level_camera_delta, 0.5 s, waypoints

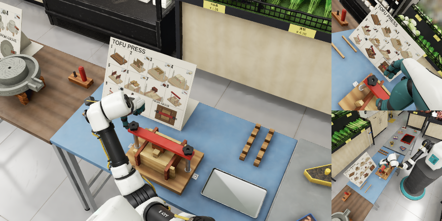R -170 968 791, -1 100 1, 23 -1 97, 56, tips 15 11 124, 24 82 125, 6 83 125, -10 40 66, -21 39 59. Base. Camera 1228, -3 76 65, 100 4 0

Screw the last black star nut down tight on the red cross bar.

R503482473499500500500t500499500m500500500r500500500l500500500 B500500500
